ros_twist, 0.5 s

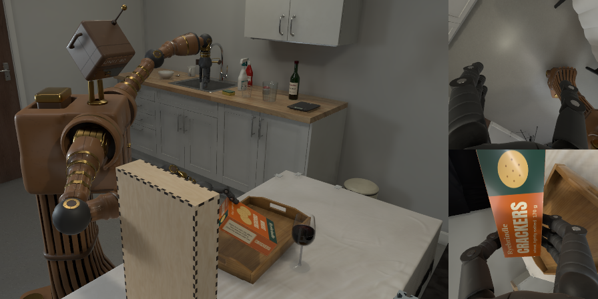R 543 -383 956, 85 -11 -52, -51 6 -86, 53, tips 0 -38 145, 23 32 147, 0 32 147, -23 32 146. L 509 686 1180, 0 0 -100, 0 -100 0, 126, tips 0 76 145, 23 -74 147, 0 -74 147, -23 -74 147. Camera 406 -1531 1618, 9 93 -36, 100 -9 3

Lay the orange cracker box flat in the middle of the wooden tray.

right_twist: {linear: {x: -0.009, y: 0.188, z: -0.029}, angular: {x: 0.09, y: -0.20, z: 0.83}}
right_gripper: {position: 0.038}
right_thumb: {thumb_x: 0.000, thumb_y: 0.000, thumb_z: 0.000}
right_index: {index_x: 0.000, index_y: 0.000, index_z: 0.000}
right_middle: {middle_x: 0.000, middle_y: 0.000, middle_z: 0.000}
right_ring: {ring_x: 0.000, ring_y: 0.000, ring_z: 0.000}
left_twist: {linear: {x: 0.000, y: 0.000, z: 0.000}, angular: {x: 0.00, y: 0.00, z: 0.00}}
left_gripper: {position: 0.126}
left_thumb: {thumb_x: 0.000, thumb_y: 0.000, thumb_z: 0.000}
left_index: {index_x: 0.000, index_y: 0.000, index_z: 0.000}
left_middle: {middle_x: 0.000, middle_y: 0.000, middle_z: 0.000}
left_ring: {ring_x: 0.000, ring_y: 0.000, ring_z: 0.000}
